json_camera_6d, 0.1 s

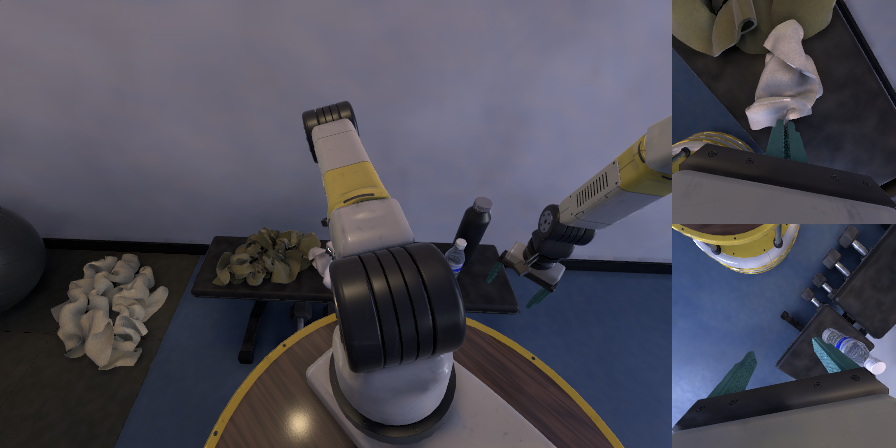R 452 171 817, 1 65 76, -73 -52 44, 96. L 18 155 1122, -5 72 69, 80 -38 46, 4. Camera 1404, 0 -70 -71
{"right": {"position": [0.452, 0.171, 0.817], "rotation": [-0.681, 0.559, -0.472, -0.732, -0.516, 0.445], "gripper": 0.096}, "left": {"position": [0.018, 0.155, 1.122], "rotation": [-0.592, -0.582, 0.558, 0.804, -0.381, 0.455], "gripper": 0.004}}

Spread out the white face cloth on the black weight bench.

{"right": {"position": [0.439, 0.165, 0.821], "rotation": [-0.645, 0.608, -0.463, -0.764, -0.505, 0.401], "gripper": 0.094}, "left": {"position": [0.009, 0.131, 1.109], "rotation": [-0.669, -0.534, 0.517, 0.742, -0.442, 0.504], "gripper": 0.000}}
